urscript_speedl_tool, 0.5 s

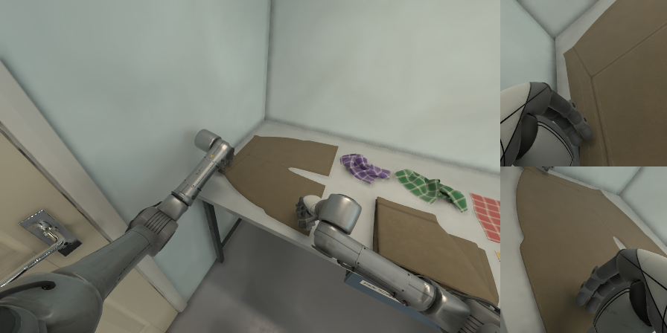R 190 578 381, 0 100 2, -10 -2 100, 38, tips 14 24 134, 25 78 135, 6 78 135, -11 78 131. L -115 578 688, -6 100 5, -36 2 -93, 37, tips 14 -25 134, 25 -78 135, 6 -78 135, -11 -78 131. Base. Head 9 40. Camera 1413, 0 65 76, 100 0 0

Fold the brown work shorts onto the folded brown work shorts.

speedl(in_tool([-0.001, 0.001, 0.024, 0.00, 0.00, 0.00]), a=5) # right
rq_move(161) # right
set_thumb([0.000, 0.000, 0.000]) # right
set_index([0.000, 0.000, 0.000]) # right
set_middle([0.000, 0.000, 0.000]) # right
set_ring([0.000, 0.000, 0.000]) # right
speedl(in_tool([0.004, -0.001, 0.023, 0.00, 0.00, 0.00]), a=5) # left
rq_move(164) # left
set_thumb([0.000, 0.000, 0.000]) # left
set_index([0.000, 0.000, 0.000]) # left
set_middle([0.000, 0.000, 0.000]) # left
set_ring([0.000, 0.000, 0.000]) # left
set_base([0.000, 0.000, 0.000])
set_head([0.00, 0.00])
